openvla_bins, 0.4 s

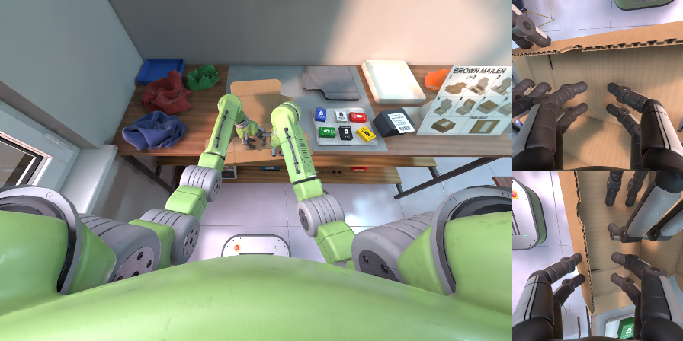R 91 -108 795, -1 24 97, -4 -97 24, 42, tips 19 -29 148, 18 28 146, -18 28 147, -18 -28 146. L 9 -136 847, 42 39 82, -91 19 37, 28, tips 19 21 145, 18 -23 147, -18 -23 147, -18 22 146. Base. Head 0 64. Camera 726, 0 -44 -90

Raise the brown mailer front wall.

128 123 131 127 126 125 79 128 128 127 128 128 128 128 128 128 128 128 128 128 128 128 128 128 128 79 128 129 129 128 128 128 128 128 128 128 129 128 128 128 128 128 128
